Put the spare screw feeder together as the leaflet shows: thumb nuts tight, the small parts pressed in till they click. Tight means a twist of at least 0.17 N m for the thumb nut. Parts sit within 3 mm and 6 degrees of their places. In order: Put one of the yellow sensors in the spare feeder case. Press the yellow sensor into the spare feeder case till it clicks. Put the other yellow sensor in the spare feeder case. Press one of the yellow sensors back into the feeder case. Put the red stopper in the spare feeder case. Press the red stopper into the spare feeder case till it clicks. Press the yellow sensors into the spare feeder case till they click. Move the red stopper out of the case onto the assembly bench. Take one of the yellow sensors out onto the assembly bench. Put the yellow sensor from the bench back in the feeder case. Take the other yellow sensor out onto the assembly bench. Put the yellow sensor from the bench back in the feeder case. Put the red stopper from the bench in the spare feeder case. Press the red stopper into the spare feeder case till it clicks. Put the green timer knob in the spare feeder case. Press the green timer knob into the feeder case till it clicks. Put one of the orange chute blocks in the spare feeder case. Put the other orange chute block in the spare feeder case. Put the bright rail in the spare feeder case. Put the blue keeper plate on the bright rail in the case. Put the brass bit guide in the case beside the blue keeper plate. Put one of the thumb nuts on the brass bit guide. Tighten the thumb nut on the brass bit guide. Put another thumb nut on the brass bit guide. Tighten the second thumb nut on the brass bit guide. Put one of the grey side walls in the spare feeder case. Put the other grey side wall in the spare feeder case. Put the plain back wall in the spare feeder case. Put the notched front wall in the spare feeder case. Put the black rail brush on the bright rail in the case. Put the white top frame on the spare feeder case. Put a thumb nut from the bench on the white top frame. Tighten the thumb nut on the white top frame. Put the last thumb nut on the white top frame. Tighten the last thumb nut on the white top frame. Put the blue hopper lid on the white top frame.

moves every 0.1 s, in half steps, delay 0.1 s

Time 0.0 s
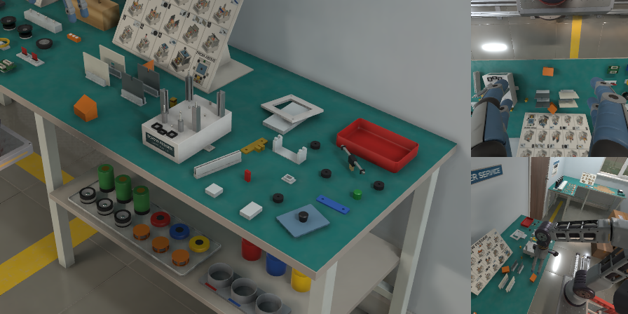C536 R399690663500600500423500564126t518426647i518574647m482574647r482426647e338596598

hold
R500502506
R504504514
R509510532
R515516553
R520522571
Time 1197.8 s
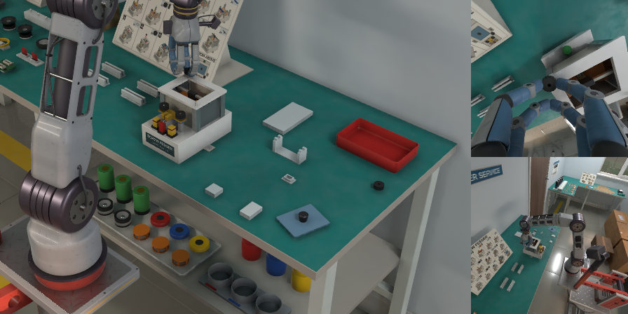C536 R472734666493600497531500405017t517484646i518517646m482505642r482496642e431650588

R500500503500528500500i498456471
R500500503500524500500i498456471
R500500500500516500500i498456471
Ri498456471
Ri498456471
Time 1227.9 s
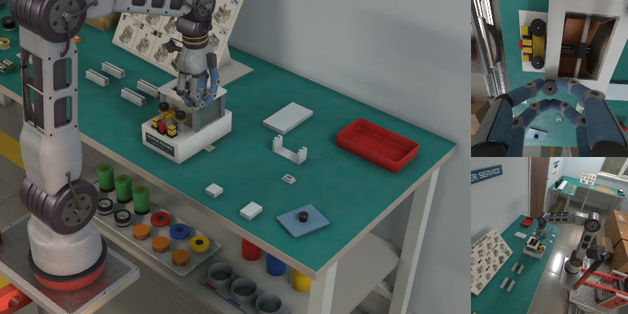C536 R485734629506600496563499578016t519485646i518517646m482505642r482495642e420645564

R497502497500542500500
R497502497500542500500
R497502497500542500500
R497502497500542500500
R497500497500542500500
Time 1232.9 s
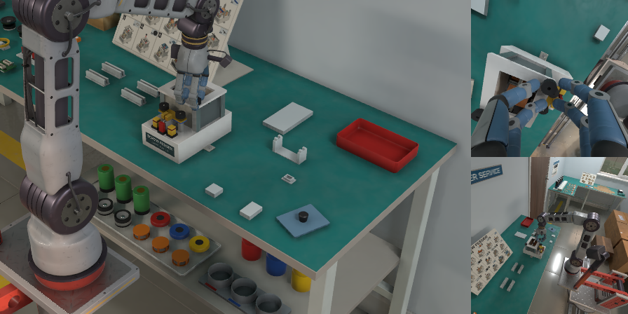C536 R479734632493600501476500403035t518475646i518525646m482518645r482483645e421645565

Ri500500501m500507502r500493502
Rr500496501
hold
hold
R500500500500496500500m500501500r500499500
R500500500500488500500t501501500
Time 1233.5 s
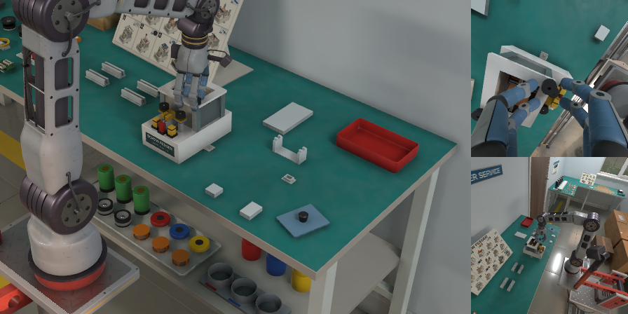C536 R479734632493600502477500403035t518475647i518525647m482524646r482476646e421645565

R499500499500476500500
R498500496500468500500
R497500495500462500500
R497500495500458500500t499499500
R497500495500458500500
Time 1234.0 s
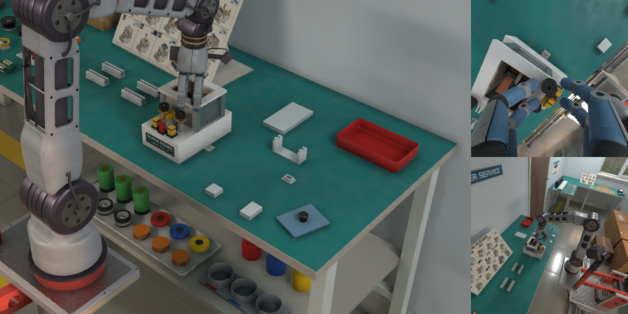C536 R479734631493600500504500400034t519475647i518525647m482525646r482475647e421645565

R498500493500458500500
R499500492500458500500
R501498493500458500500
R502498494500458500500
R502500494500458500500
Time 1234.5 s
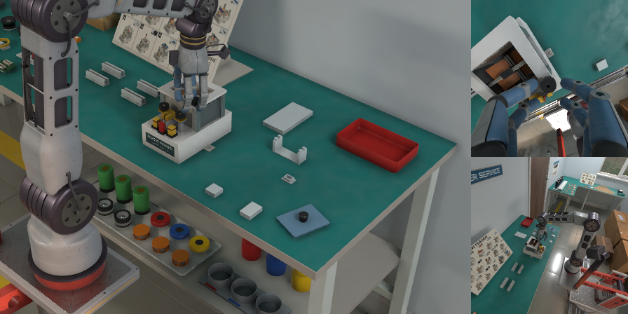C536 R479734629494600497539500408035t518475647i518525647m482525646r482475647e420645565

R502500494500458500500
R502500494500458500500
R504500496500458500500
R504500496499458499500
R504500496500458500500
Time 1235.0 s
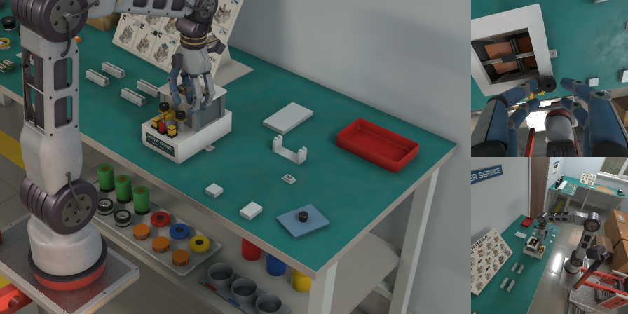C536 R480734627495600495570500428035t518475647i518525647m482525646r482475647e420645565

R504500496500458500500
R505500497500460500500
R505500497500460500500
R505500497500458500500
R505500497500458500500
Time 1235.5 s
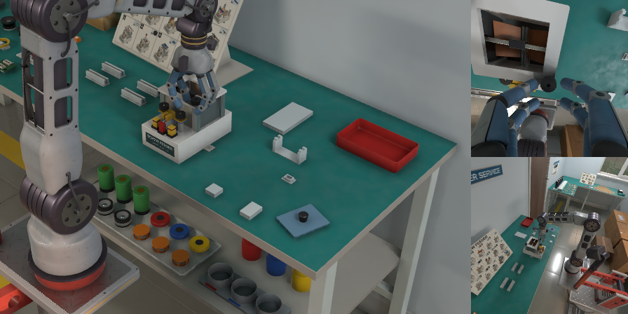C536 R481734626497600494591500458035t518475647i518525647m482525646r482475647e420645565

R506500500500458500500
R507500498500458500500
R507500498500458500500
R506498500500458500500
R506500502500458500500
